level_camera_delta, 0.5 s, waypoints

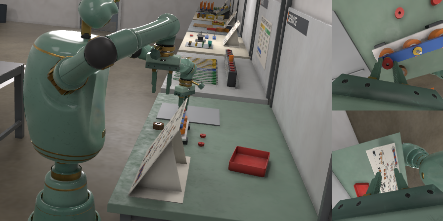R 18 391 1497, 0 100 0, -99 0 12, 36. L 144 660 2191, 0 100 0, -64 0 -77, 29. Base. Camera 769, 3 30 96, 100 -9 0

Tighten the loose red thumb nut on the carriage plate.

R500499500500500502500 L500500500500491500514 B500500500
